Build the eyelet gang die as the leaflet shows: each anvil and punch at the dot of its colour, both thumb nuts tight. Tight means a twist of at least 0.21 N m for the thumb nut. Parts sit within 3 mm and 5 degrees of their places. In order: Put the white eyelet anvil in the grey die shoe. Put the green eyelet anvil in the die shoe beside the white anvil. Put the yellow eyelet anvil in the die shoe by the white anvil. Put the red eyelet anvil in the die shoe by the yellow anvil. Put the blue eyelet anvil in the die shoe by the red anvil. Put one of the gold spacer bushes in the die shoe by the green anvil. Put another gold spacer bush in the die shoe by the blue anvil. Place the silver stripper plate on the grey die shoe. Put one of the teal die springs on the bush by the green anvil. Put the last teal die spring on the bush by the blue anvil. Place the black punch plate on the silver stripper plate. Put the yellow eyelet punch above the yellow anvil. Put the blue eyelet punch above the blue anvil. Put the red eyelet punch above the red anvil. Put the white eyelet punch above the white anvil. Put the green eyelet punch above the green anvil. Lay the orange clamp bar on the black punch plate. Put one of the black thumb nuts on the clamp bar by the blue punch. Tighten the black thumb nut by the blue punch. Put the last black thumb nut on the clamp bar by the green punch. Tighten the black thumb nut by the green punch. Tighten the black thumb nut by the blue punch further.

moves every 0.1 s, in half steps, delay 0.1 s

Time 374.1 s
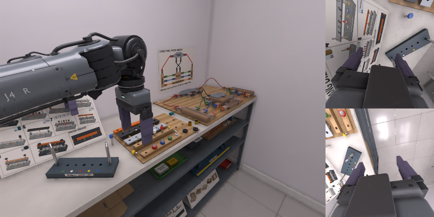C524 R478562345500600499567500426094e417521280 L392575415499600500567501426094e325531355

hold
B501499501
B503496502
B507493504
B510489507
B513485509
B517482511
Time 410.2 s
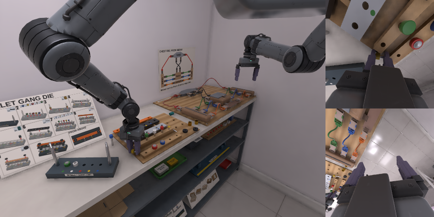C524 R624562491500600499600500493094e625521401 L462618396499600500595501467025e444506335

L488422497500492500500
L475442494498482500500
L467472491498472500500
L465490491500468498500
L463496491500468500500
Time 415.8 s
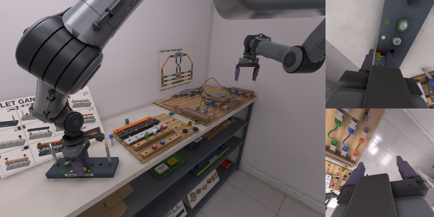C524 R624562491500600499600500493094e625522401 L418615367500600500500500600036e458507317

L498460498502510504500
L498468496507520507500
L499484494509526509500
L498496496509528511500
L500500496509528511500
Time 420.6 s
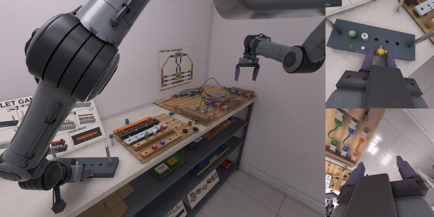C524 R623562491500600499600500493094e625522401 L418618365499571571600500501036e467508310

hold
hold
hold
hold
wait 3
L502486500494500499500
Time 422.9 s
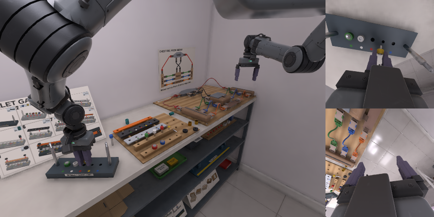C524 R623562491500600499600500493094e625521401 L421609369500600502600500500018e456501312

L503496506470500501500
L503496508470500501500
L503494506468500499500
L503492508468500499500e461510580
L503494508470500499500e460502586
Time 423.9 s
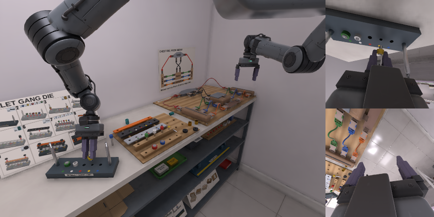C524 R623562491500600499600500493094e625522401 L423606372499585448600501499018e435500353

L502500504478500500500e497490591
L498508504480498500500e512506587
L498520502480498500500e530522586
L500524502484500500500e537528573
L501518506488502501500
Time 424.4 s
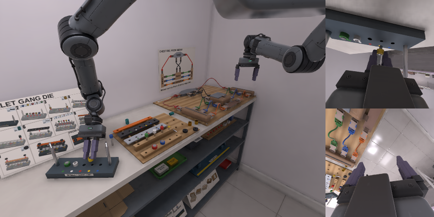C524 R623562491500600499600500493094e625521401 L423609373500573432600500501018e436500377

hold
hold
hold
hold
L500504498e501498508
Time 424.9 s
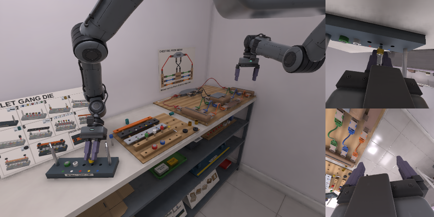C524 R623562491500600499600500493094e625521401 L423610374499571429600501500018e441504384

L500506496
L500504498
L500504498
hold
hold
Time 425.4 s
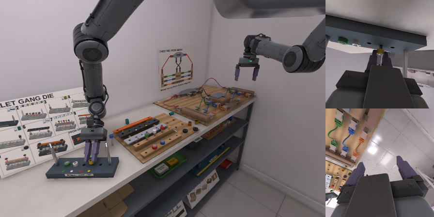C524 R623562491500600499600500493094e625521401 L423612373499571429600501500018e441504385

hold
L498502500
hold
L500504502
L500506502
L500508502
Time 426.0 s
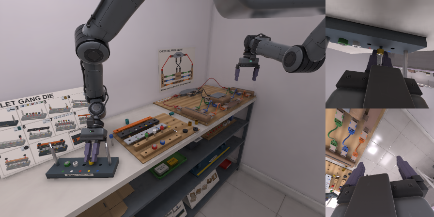C524 R623562491500600499600500493094e625521401 L423612373499571429600501500018e442504386

L500510500
L500512500
L502510500
hold
hold
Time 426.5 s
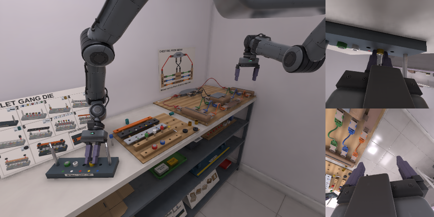C524 R623562491500600499600500493094e625521401 L423615373499571429600501500018e445507388

L500504500500500500524
hold
hold
hold
hold
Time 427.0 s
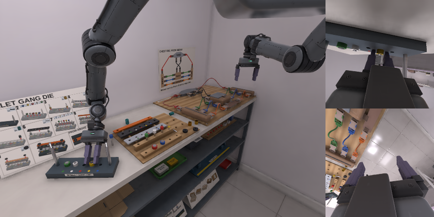C524 R623562491500600499600500493094e625521401 L423615374499570429600501500032e446507388

hold
hold
hold
L501486512506500499500
L502472526514498499500e443450469
L502456538522496500500
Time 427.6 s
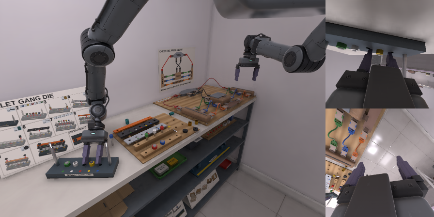C524 R624562491500600499600500493094e625521401 L423614375499572430600501500042e443505387

L511446547526492502500
L527452548526488504500
L546466540526484504500
L563482528522480504500
L570490521521476506500
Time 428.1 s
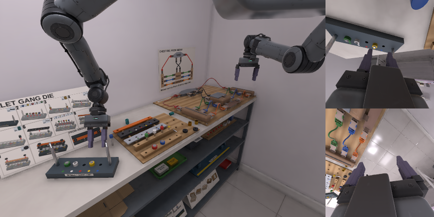C524 R623562491500600499600500493094e625522401 L429603386502586449600503509042e428486376

L577496523519476506500
L576494521519476506500
L574496521521476506500
L572496517519476506500
L572494517519476506500
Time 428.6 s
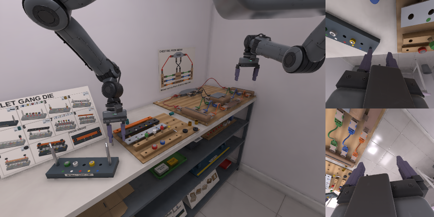C524 R623562491500600499600500493094e625522401 L449601392505594467595506531042e424479372

L572494519519476506500
L570496519519476506500
L572496519521476506500
L570494519521478508500
L568496520519478508500
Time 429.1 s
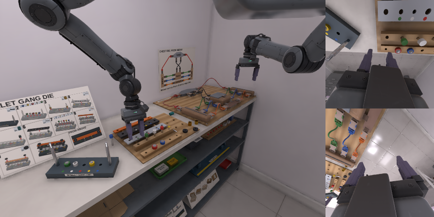C524 R623562491500600499600500493094e625522401 L470599398504599487583504555042e425481369

L566514518517480506500
L558536515515484505500
L539550508508490501500
L518552502
L504542502
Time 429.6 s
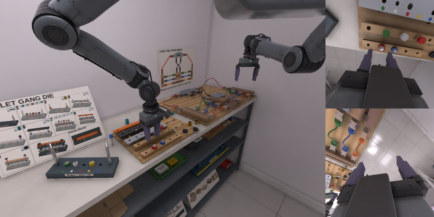C524 R624562491500600499600500493094e625522401 L485605401500600499575501567042e430493367

L502528502
L500514500
L500504500
hold
hold
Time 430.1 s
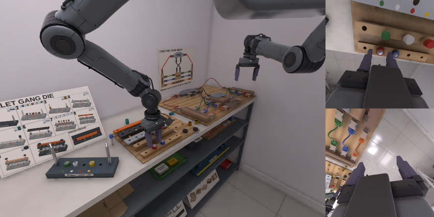C524 R623562491500600499600500493094e625522401 L485612402500600499575500567042e433498366

L500508500
L500516500
L502520500
L500520500
L500516500
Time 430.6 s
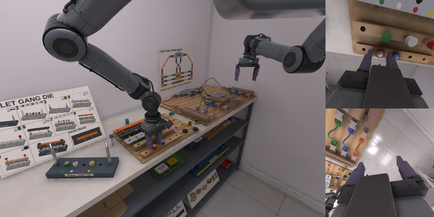C524 R623562491500600499600500493094e625522401 L485616402500600499575500567042e434500366

L500512502
L500506502
L500502500
hold
hold
L500500500500500502460
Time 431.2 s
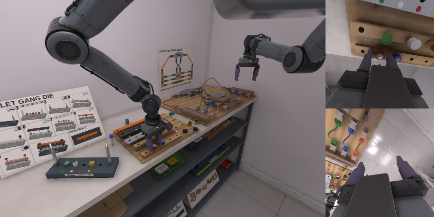C524 R623562491500600499600500493094e625522401 L485618402500600499575500567042e435501366

L500500500500500502460
L502500500500500500460
hold
L500500500500500500465
hold
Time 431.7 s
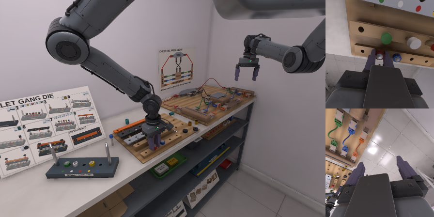C524 R623562491500600499600500493094e625522401 L486618402500600499575501567025e435502366

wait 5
Le506508479
Le512518459
L500500500e518522452
Le520522452
Le524522452
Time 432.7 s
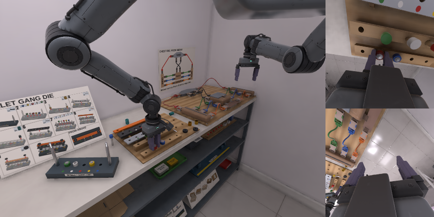C524 R623562491500600499600500493094e625522401 L486618402500600499575501567024e438505359

Le528524451
Le531524451
Le537526450
Le541526450
Le546526451
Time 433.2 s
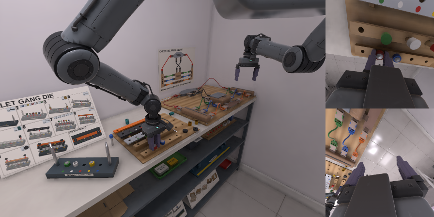C524 R623562491500600499600500493094e625521401 L485618402500600499575501567024e446511345

L500490500e536518460
L500472500
L496448502500498500500
L494424503
L480420498500494500500
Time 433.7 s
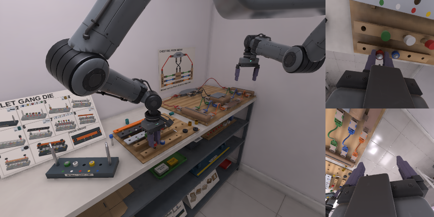C524 R623562491500600499600500493094e625521401 L485609402500600500574500567024e452514336

L449442491500486500500
L422468487498480500500
L411486488498478500500
L409496489500476500500
L408502485500476500500
